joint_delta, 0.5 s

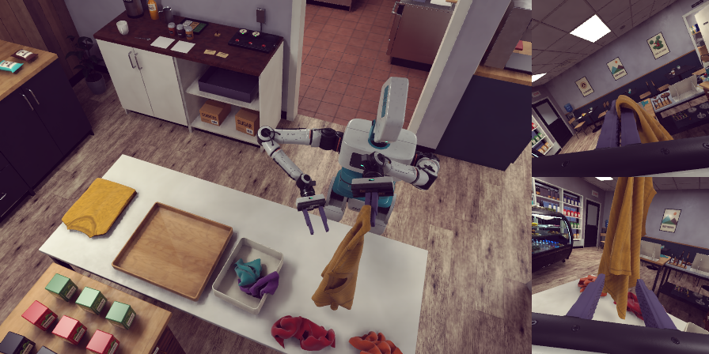R joints 103 73 -123 137 154 32 -70, 509 -141 317, 83 55 -12, 55 -84 1, 58. L joints 123 -5 -73 43 28 -68 36, 710 27 770, 99 13 4, 14 -93 -34, 3. Torso joints 398. Base. Camera 1392 -44 1721, -59 -23 -77, -36 93 -1

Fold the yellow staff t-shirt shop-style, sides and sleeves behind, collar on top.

R371214554481529923494496 L501499500500499498501497 B500500500
